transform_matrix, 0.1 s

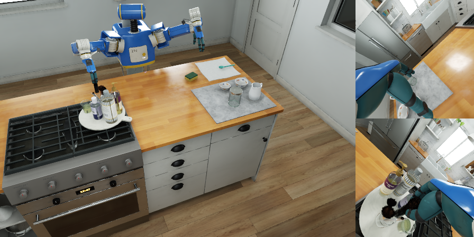R 661 -425 1186, 0 0 -100, 100 0 0, 21, tips 15 28 124, 22 65 126, 4 63 125. L 606 319 1258, 0 0 -100, -100 0 0, 96, tips 15 12 123, 21 -106 124, 4 -106 125. Base. Camera 2192 -479 2147, -69 28 -67, 37 93 1
right matrix: -0.003 1.000 0.005 0.661 1.000 0.003 0.002 -0.425 0.002 0.005 -1.000 1.186; gripper: 0.021; thumb: 0.015 0.028 0.124; index: 0.022 0.065 0.126; middle: 0.004 0.063 0.125
left matrix: 0.000 -1.000 -0.003 0.606 -1.000 0.000 0.001 0.319 -0.001 0.003 -1.000 1.258; gripper: 0.096; thumb: 0.015 0.012 0.123; index: 0.021 -0.106 0.124; middle: 0.004 -0.106 0.125
base: 0.000 0.000 0.000

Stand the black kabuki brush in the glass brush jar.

right matrix: -0.004 1.000 0.004 0.661 1.000 0.003 0.004 -0.420 0.004 0.004 -1.000 1.161; gripper: 0.006; thumb: 0.016 0.037 0.122; index: 0.021 0.058 0.124; middle: 0.004 0.062 0.124
left matrix: 0.000 -1.000 -0.002 0.606 -1.000 0.000 0.002 0.319 -0.002 0.002 -1.000 1.258
